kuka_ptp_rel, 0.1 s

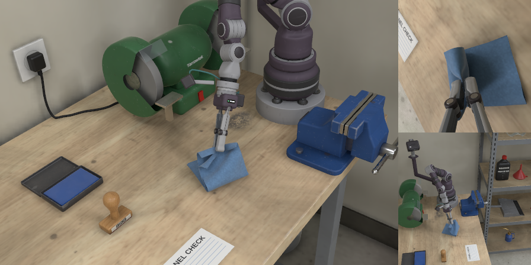R joints 8 46 52 131 14 -14 9, 208 211 968, 25 51 -82, 31 -85 -43, 3. Camera 298 994 1564, -5 -81 -58, -99 11 -6

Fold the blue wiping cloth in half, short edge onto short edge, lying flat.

PTP_REL {A1 2.96, A2 4.40, A3 -2.47, A4 -1.13, A5 -4.08, A6 0.03, A7 -6.11}
GRIP(0.0)
